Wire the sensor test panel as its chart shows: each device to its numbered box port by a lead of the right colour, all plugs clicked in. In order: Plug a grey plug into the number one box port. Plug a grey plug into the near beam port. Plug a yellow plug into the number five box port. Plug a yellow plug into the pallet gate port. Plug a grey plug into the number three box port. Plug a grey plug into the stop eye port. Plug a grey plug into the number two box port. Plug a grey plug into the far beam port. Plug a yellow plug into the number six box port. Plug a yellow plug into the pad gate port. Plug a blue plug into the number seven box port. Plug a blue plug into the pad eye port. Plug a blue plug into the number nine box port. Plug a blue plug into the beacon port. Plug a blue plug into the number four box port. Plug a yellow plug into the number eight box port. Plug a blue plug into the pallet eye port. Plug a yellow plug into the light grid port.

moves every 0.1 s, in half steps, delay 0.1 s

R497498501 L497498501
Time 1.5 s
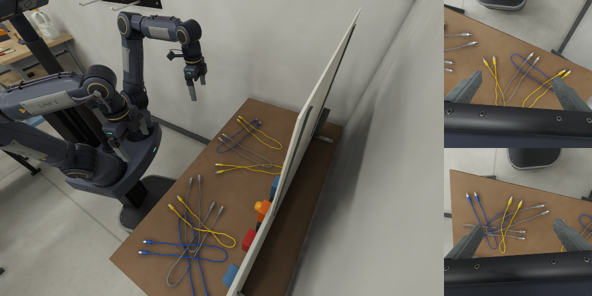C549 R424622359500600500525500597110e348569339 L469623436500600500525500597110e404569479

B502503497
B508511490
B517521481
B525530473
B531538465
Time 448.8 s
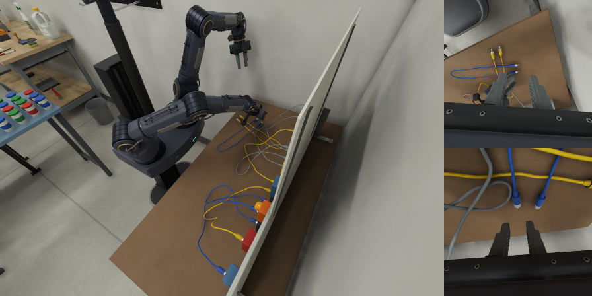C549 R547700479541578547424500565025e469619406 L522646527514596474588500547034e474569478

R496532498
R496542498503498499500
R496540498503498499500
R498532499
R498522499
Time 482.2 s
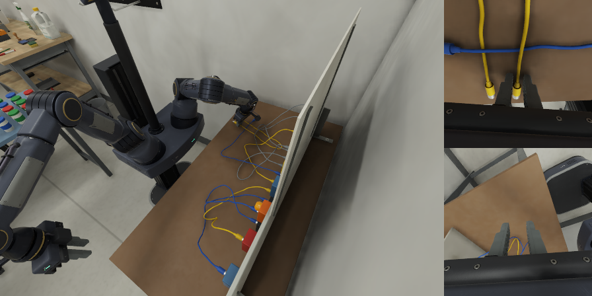C549 R398649288524595518441500581025e389576354 L514713478478595522431500428015e484611420

L498470504502500501500
L492470508507500509500
L488476512515500517500
R501498503 L485480515521500522500e495542474
L485480515523500523510e497546475
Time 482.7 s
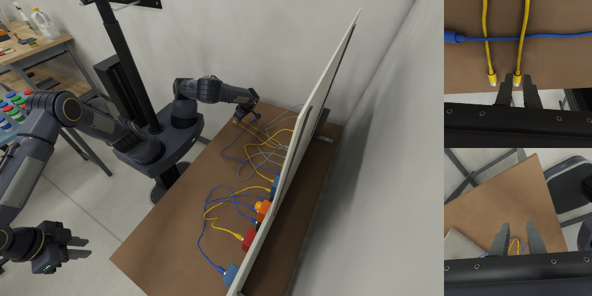C549 R398649288524596518441500581025e389576354 L512706480468589531431500428015e481614416

L485482515521500522500e502540484
L488484514518500520500e506534490
L491488511513500516500
L494492508509500510500
L496496505
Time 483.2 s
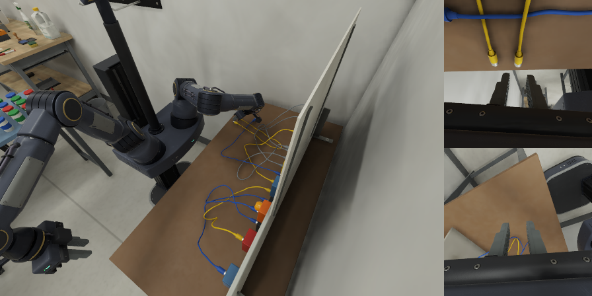C549 R398649288524595518441500581025e389576354 L509702483455578543431500428025e482622413

hold
hold
hold
hold
hold
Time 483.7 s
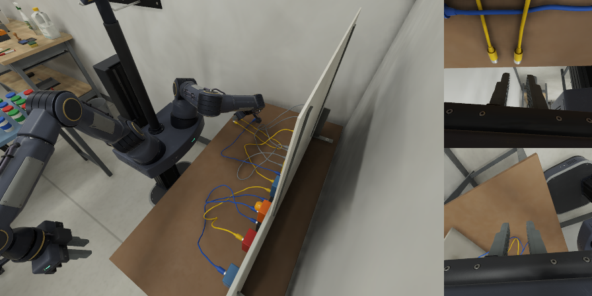C549 R398649288524595518441500581025e389576354 L509702483454577544431500428025e482622413

hold
hold
hold
hold
L500516504
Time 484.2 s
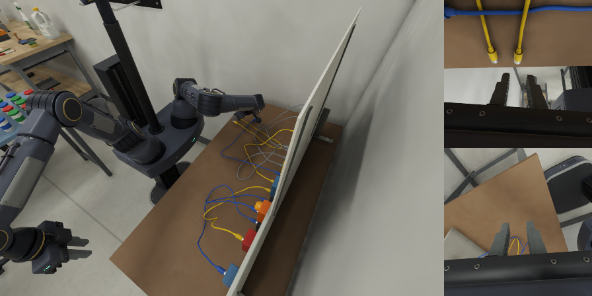C549 R398649288524595518441500581025e389576354 L509702483454577544431500428025e482622413

L500530506
L500536506498500499500
L500534504
L499528502
L499520502
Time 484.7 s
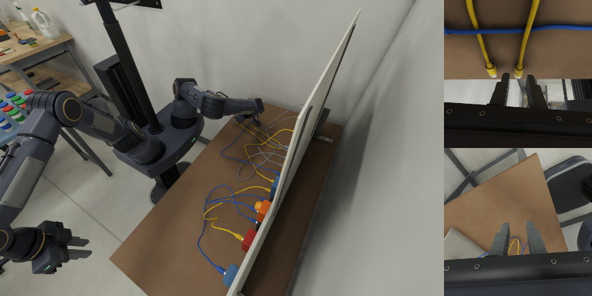C549 R398649288524595518441500581025e389576354 L509711484454577544431500428025e485626414

L499510502
L499504502
L499502502
hold
hold
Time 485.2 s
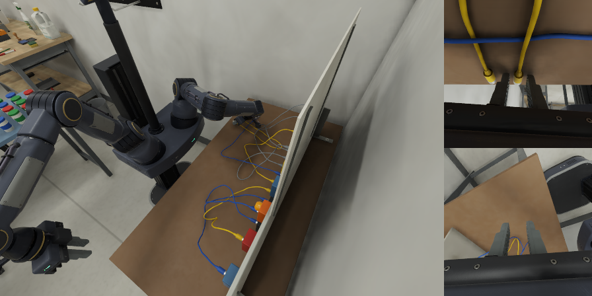C549 R398649288524595518441500581025e389576354 L509712484454577544431500428025e486627414

L499500502500500500475
hold
hold
hold
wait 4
L499480502
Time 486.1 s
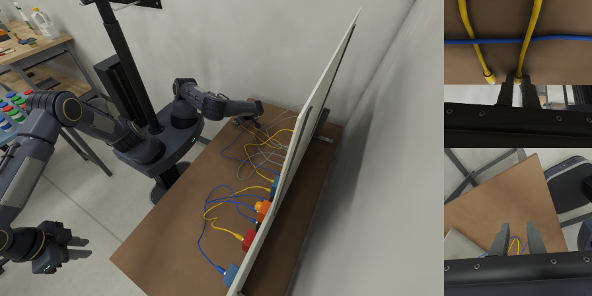C549 R398649288524595518441500581025e389576354 L509712484454577544431500428012e485627414

L498460499500498500500
L491450490502486501500e487480499
L482450482505474504500e490488498
L478462474504468506500e499492502
L475476470503466508500e507498505
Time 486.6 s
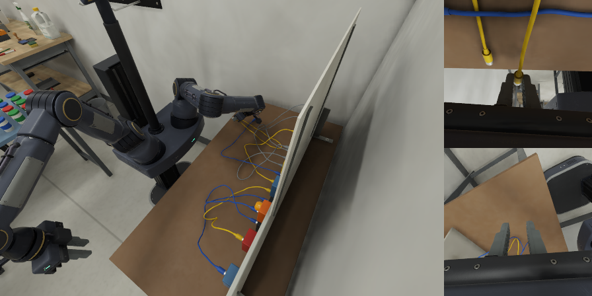C549 R398649288524595518441499581025e389576354 L506700479446575537444501417012e483622414

L475484470503464508500e510502506
L476486469503464508500
L475484466503462508500
L476484469501464509500
L477484467501464509500
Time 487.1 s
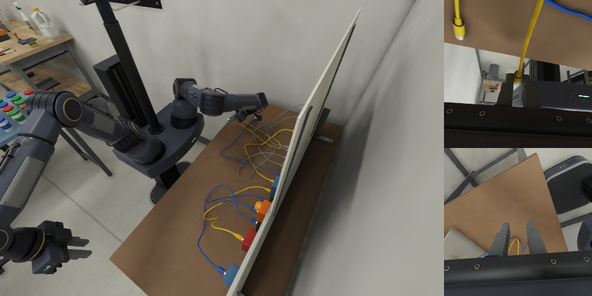C549 R398649288524595518441500581025e389576354 L500696471432570521472501404012e485621415

L477484467501462509500
L477484467499462508500e508498506
L479484467499464508500e510482513
L479484467499464508500e512456529
L480484466499464508500e512442540
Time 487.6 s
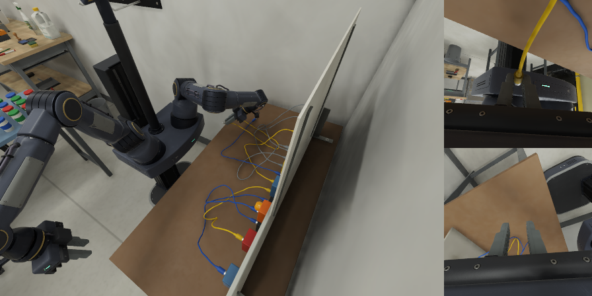C549 R398649288524595518441499581025e389576354 L493692460423564492510500400012e488616419

L480484466499464508500e512440544
L481484466497464507500e511440548
L481484466497464507500e509440551
L483484467497464507500e503446549
L483482467495462507500e500460537
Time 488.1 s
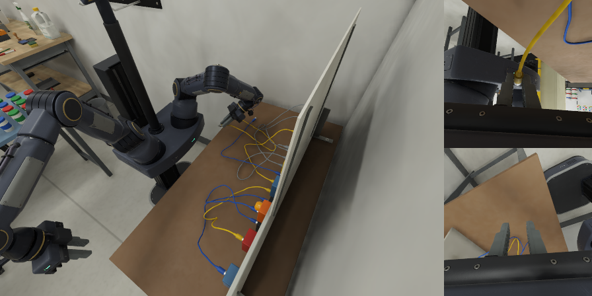C549 R398649288524595518441499581025e389576354 L488688451425558468540500408012e490600432

L483482467495464507500e497466533
L484482465495464507500e495460539
L483484467495464507500
L485484468493464506500
L485484468494464504500
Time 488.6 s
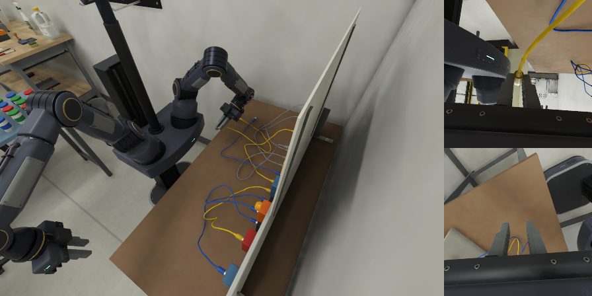C549 R398649288524595518441499581025e389576354 L484683441438552441569500428012e488591440

L485482468494464504500
L485482468493464506500e482482506
L487484469492464503500e483486504
L488484467492464503500
L489482469492464503500
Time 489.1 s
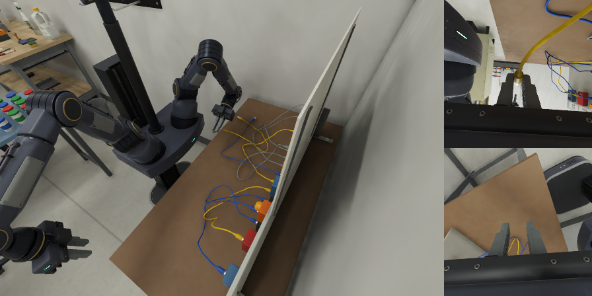C549 R398649288524596518441499581025e389576354 L480679431461545420590500456012e483586443

L489482469492464503500
L495484461495464502500e460480497
L504486454498464499500e441478486
L513486443503462499500e416472484
L520488435507464499500e391470487
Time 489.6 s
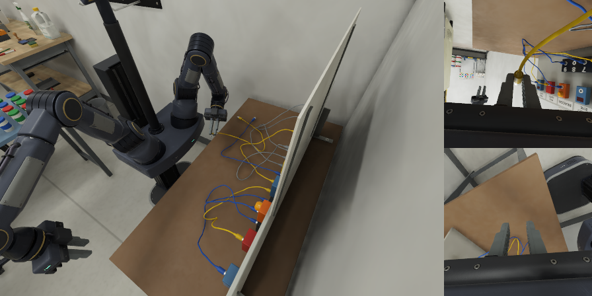C549 R398649288524596518441499581025e389576354 L480675419490541410599500489012e469579442

L531490426511464500500e375472494
L539492421513464501500e372480501
L541492417513464501500e378490506
L542490415514464502500e393498508
L540490415514464504500e414504503
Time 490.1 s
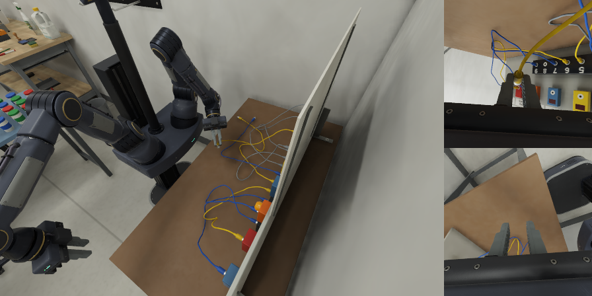C549 R398649288524596518441499581025e389576354 L489673398519551416598500522012e438575442

L540490415514464504500e436508497
L539490417513466505500e461510495
L540488415513466505500
L540490415515464506500
L539490417514466508500
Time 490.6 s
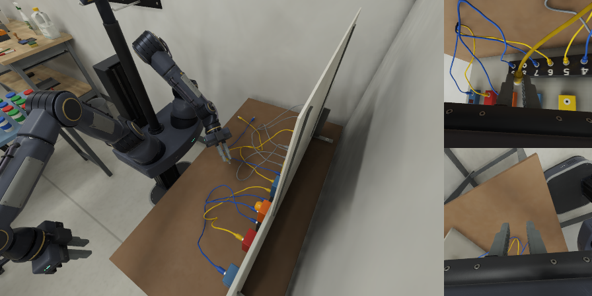C549 R398649288524596518441500581025e389576354 L500671372543564436583500556012e431577440

L541490417511466509500
L540488419510466508500
L536488419510466508500
L533494425509468510500
L532516438507474509500
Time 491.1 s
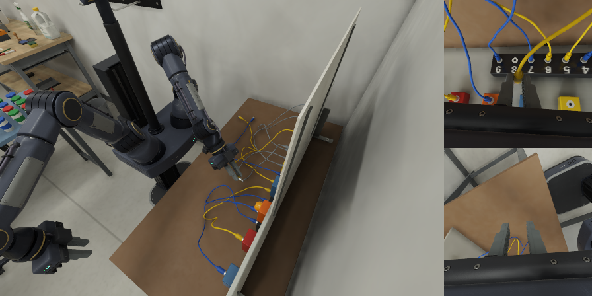C549 R398649288524596518441500581025e389576354 L510669351553573457563500578012e451582431

L531538450504482506500
L526552469501490503500
L518558484
L516560492
L516560494
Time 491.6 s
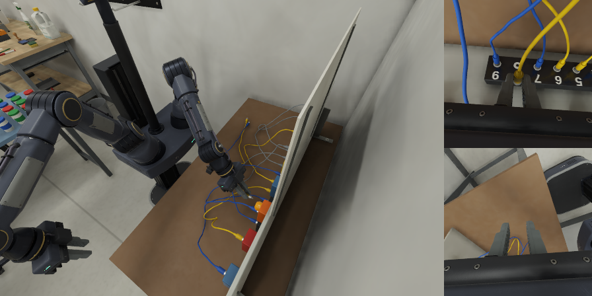C549 R398649288524596518441500581025e389576354 L517684340554577466553500585012e456595419

L518558492
L521550491
L524532488
L525514487
L514502493
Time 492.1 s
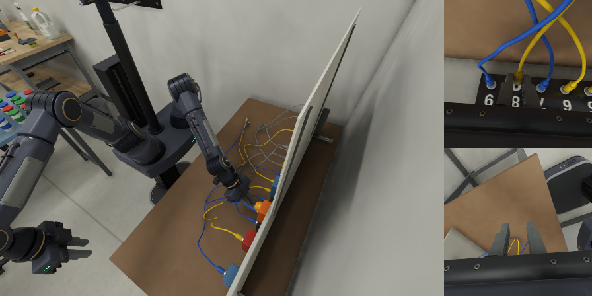C549 R398649288524595518441500581025e389576354 L523695337554577466553500585012e460605413

L504498500
L499496502
hold
hold
hold
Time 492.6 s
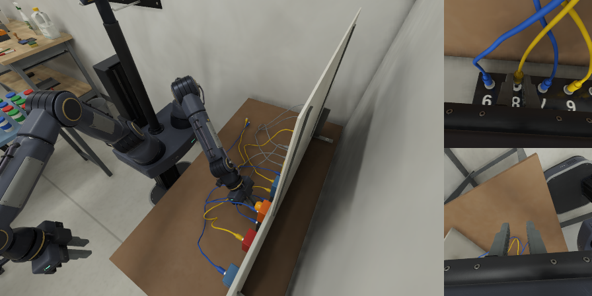C549 R398649288524595518441500581025e389576354 L524695336554577466553500585012e461606413

L499496502
hold
hold
hold
L504498500
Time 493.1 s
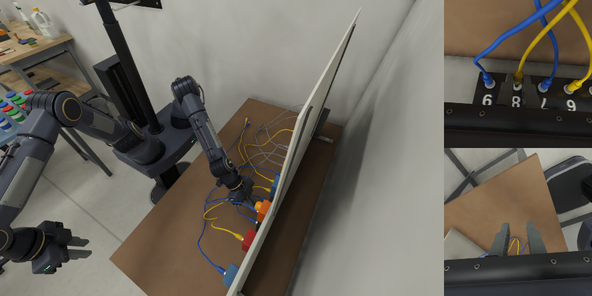C549 R398649288524595518441499581025e389576354 L524695336554577466553500585012e461605413

L510498496500498500500
L514498493
L513498495
L513498495
L514498493498500499500
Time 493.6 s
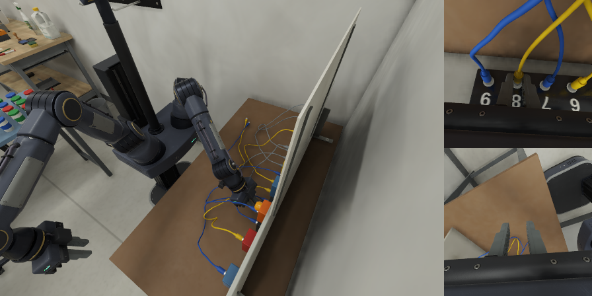C549 R398649288524595518441500581025e389576354 L527695334554577467552500585012e464608412

L519498491
L522498489
L519498491
hold
L508498497
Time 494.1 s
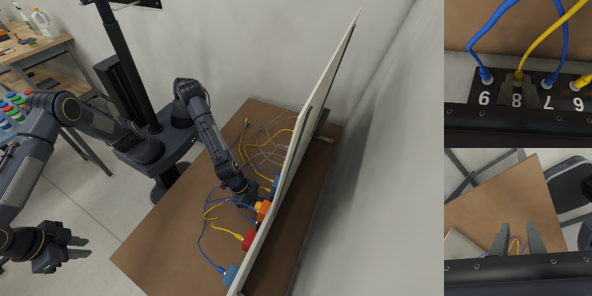C549 R398649288524595518441500581025e389576354 L529695333554578467552500585012e467610412

L502498501
L498496504
L496496505
L494496504
hold
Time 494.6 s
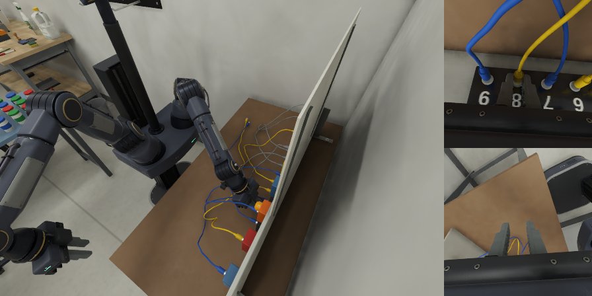C549 R398649288524595518441499581025e389576354 L529695333555577466552500585012e465609412

hold
L496496505500500500513
hold
hold
hold
hold
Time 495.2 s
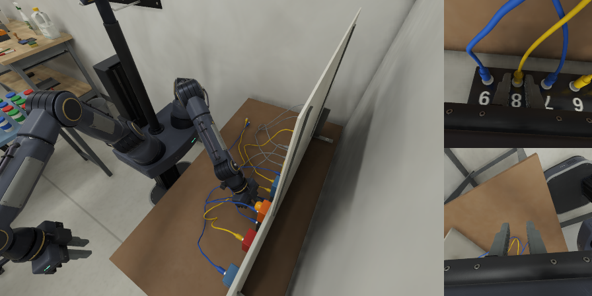C549 R398649288524595518441500581025e389576354 L528695333555577466552500585025e465608412

hold
L493494506
L481482514
L467458523
L453436530
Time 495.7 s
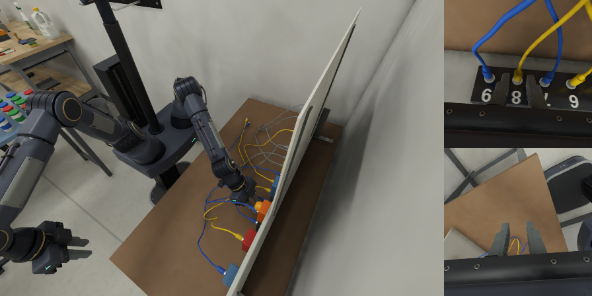C549 R398649288524595518441499581025e389576354 L523689336555577466552500585025e461603414

L448420537
L446412541500498500500
L458424559500490500500
L477448586500480500500
L498476605502470501500
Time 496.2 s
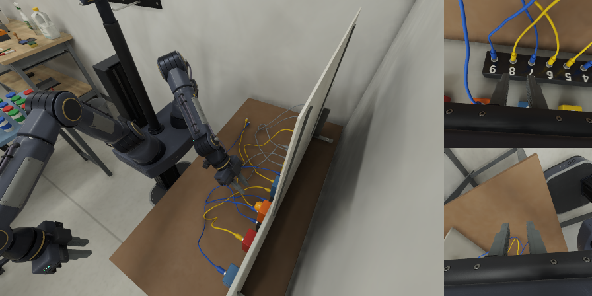C549 R398649288524595518441499581025e389576354 L513671350557576470546500589025e449585427

L511496615502464501500e470472531
L516510617500462500500e475480524
L517512620500460500500e473484519
L516512619502460501500
L515512621502460501500
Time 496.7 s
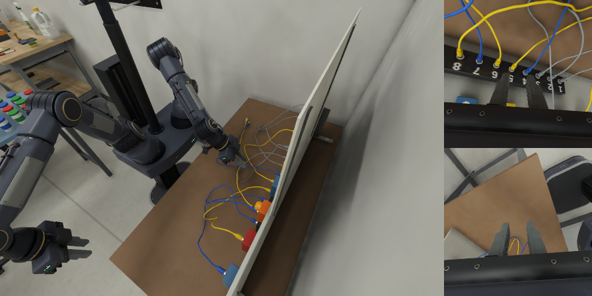C549 R398649288524595518441499581025e389576354 L517673381563577492513500599025e441579435

L515512616500462500500
L516512619500462500500
L514514618500462500500
L513518616500464500500
L513524614502464501500
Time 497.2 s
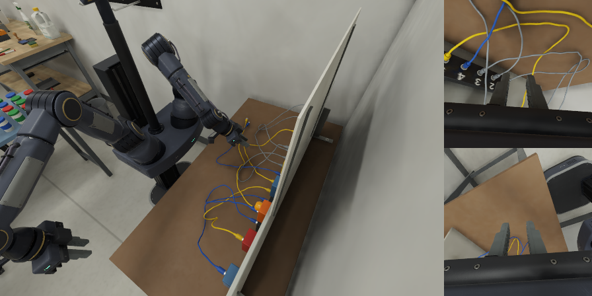C549 R398649288524595518441499581025e389576354 L521678416562577516474501597025e438578437

L512528613502464501500
L512530613500462500500
L512530613500464500500
L511530610500464500500
L509532610500464500500
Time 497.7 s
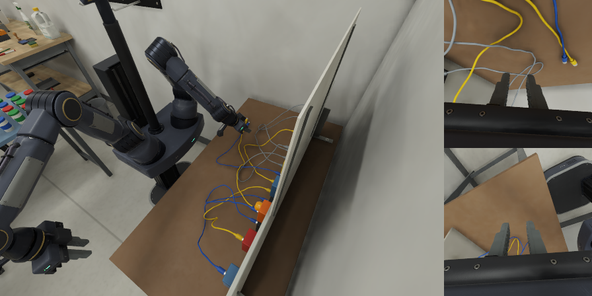C549 R398649288524595518441500581025e389576354 L525686444553577534446500584025e443581432

L511532610500464500500
L511532610500464500500e563518485
L508532605500466500500
L507532603500468500500
L506530580500474500500
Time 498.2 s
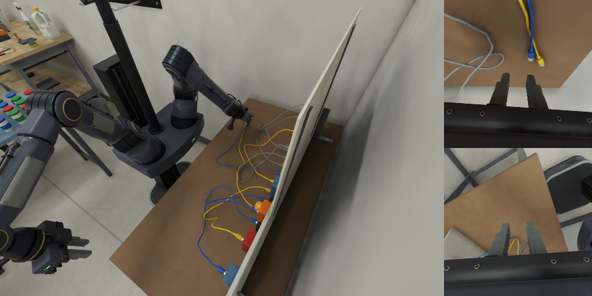C549 R398649288524595518441500581025e389576354 L528695473539577550421500562025e460587428

L502532548500484500500
L501524520500494500500
L499510508
hold
hold
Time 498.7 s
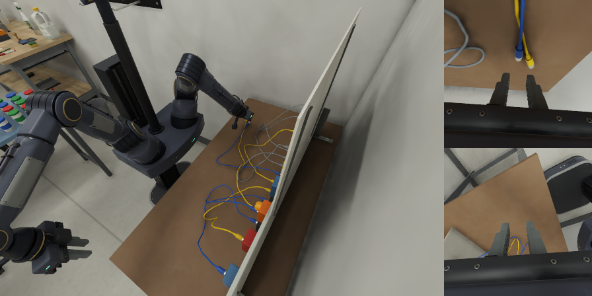C549 R398649288524595518441500581025e389576354 L528700479535577553417500555025e467592425

hold
hold
hold
L502500501
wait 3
L498518504
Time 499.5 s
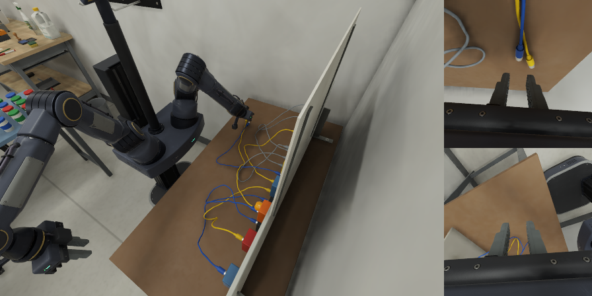C549 R398649288524595518441500581025e389576354 L528700479535577553417500555025e467592426

L498534504
L501540503
L501540503
L499532502
L499520502
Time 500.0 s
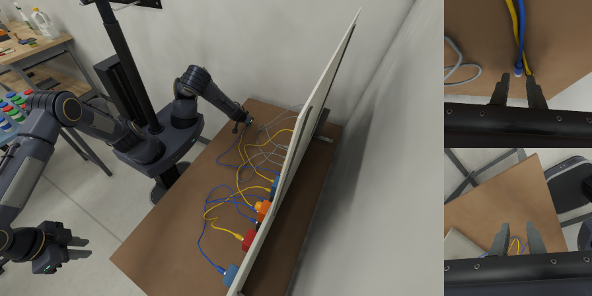C549 R398649288524595518441500581025e389576354 L528710479535577553417500555025e472601419

L499512502
hold
hold
L499500502498498499475
hold
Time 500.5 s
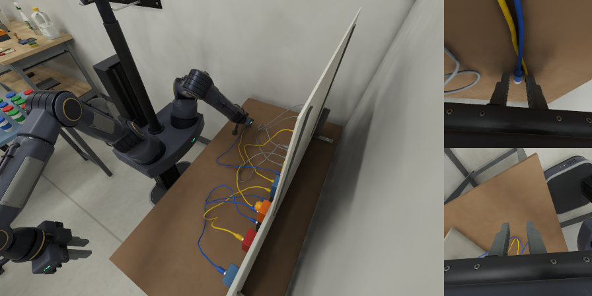C549 R398649288524595518441500581025e389576354 L528711479535577553416500555025e472603418

L501500503500500500500
hold
hold
hold
hold
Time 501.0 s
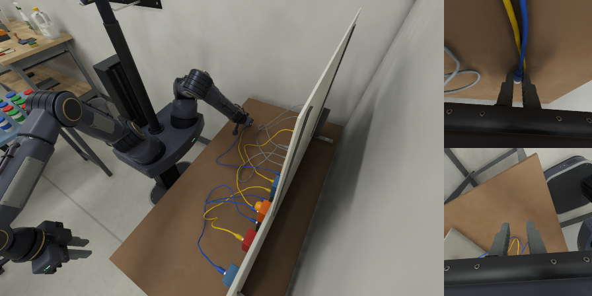C549 R398649288524595518441499581025e389576354 L528711479535577553416500555012e472603418

hold
L498482504
L497462501
L498440488500506500500
L500424470500512500500
L498432443500520500500e435436538
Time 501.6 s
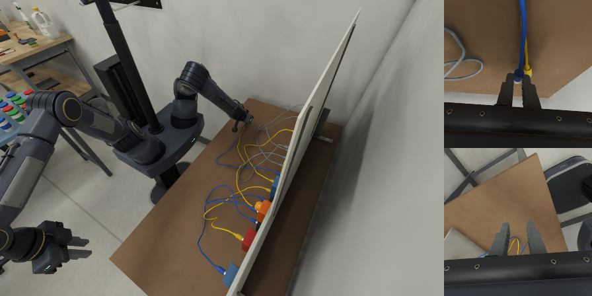C549 R398649288524595518441499581025e389576354 L528699476537578551419500559012e464591425

L497448419500528500500
L497456403500534500500
L496460401501534498500
L497462402501534498500
L496460401500536500500
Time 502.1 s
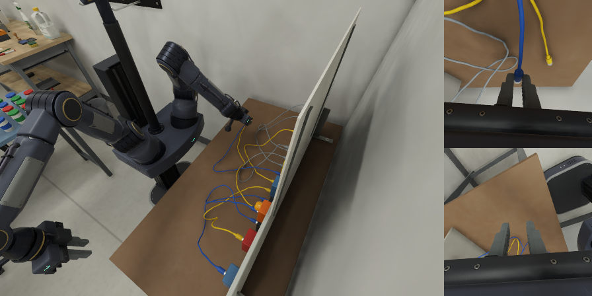C549 R398649288524595518441499581025e389576354 L527687450551577538440500580012e447582432

L494460400500536500500
L496462401500536500500
L496464401500534500500
L496464401500534500500e493488521
L493466397499536497500e498490516
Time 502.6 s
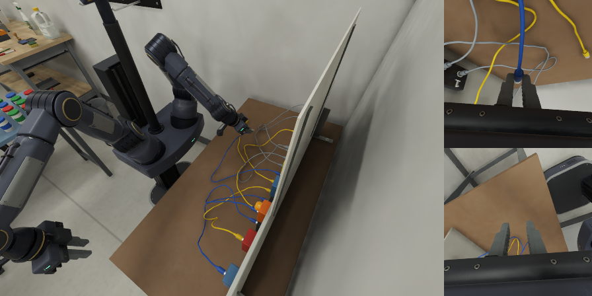C549 R398649288524595518441499581025e389576354 L526677424560577521467500594012e441577438

L492472399499536497500e502494510
L493474396498536499500e506498502
L495478398500536500500
L493478397500536500500
L491478397498536499500
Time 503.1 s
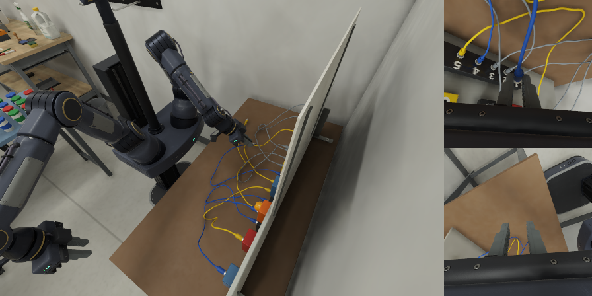C549 R398649288524595518441500581025e389576354 L524669392565576498504499600012e443577439

L489478396498538499500
L489480396498538499500
L490480398498536499500
L491480401498534499500
L498482406498532499500
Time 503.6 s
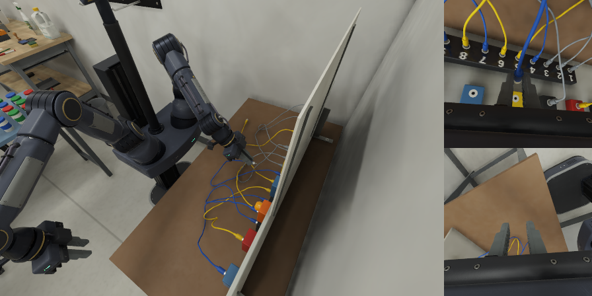C549 R398649288524595518441500581025e389576354 L521664363560576475538500592012e450579435

L510488418498526499500
L527496440498516499500
L540502460
L540502476500502500500
L530500484
